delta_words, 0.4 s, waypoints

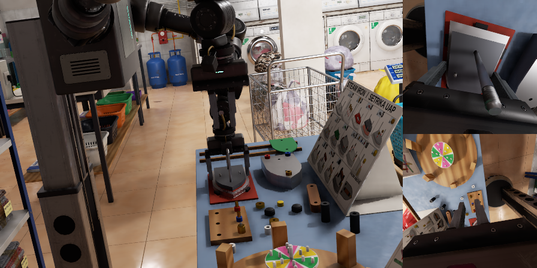R 17 256 945, 0 100 0, -100 0 -2, 22. L 21 545 1387, 0 100 0, 100 0 2, 103. Base. Camera 582, -3 28 96, 99 12 0

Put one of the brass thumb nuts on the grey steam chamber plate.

R right 5 down 13 away 19 cw 3 open 21 L up 49 away 20
